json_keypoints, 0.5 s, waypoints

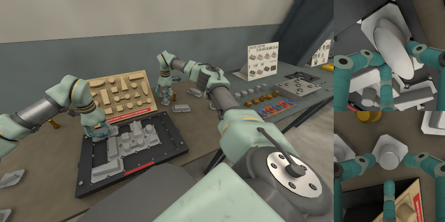R 628 -384 38, 0 0 -100, -58 81 0, 45, tips 0 -30 147, 26 15 146, -26 15 146. L 527 33 51, 0 0 -100, 98 -18 0, 26, tips 0 34 147, 9 -11 141, -8 -11 141. Base. Camera 97 -47 491, 61 -40 -69, -55 -84 0
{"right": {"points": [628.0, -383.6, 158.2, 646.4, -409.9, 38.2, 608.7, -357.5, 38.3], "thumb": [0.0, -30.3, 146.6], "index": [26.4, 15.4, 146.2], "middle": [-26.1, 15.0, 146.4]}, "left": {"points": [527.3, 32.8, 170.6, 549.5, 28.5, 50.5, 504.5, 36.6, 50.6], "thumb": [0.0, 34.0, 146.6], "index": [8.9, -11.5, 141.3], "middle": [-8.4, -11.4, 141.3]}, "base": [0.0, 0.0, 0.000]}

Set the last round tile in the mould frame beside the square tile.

{"right": {"points": [628.2, -384.1, 131.4, 646.5, -410.2, 11.4, 608.9, -358.0, 11.5], "thumb": [0.0, -30.1, 146.7], "index": [26.4, 15.5, 146.1], "middle": [-25.8, 14.5, 146.3]}, "left": {"points": [530.8, 31.8, 158.2, 542.9, 30.8, 37.8, 511.9, 36.3, 38.8], "thumb": [0.0, -3.8, 126.7], "index": [13.7, 11.7, 136.0], "middle": [-11.6, 13.1, 134.6]}, "base": [0.0, -0.1, 0.001]}
